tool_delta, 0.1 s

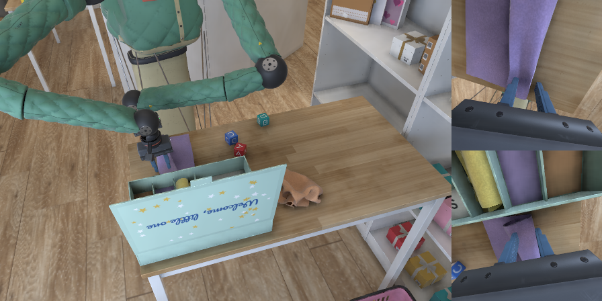R -269 906 891, 9 100 2, -96 9 -27, 34. L -328 944 1070, 17 98 5, -95 18 -27, 35. Base. Camera 962, -3 68 73, 100 4 0

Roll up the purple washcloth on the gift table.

R502472505492500500500 L501499502499500500499 B500500499
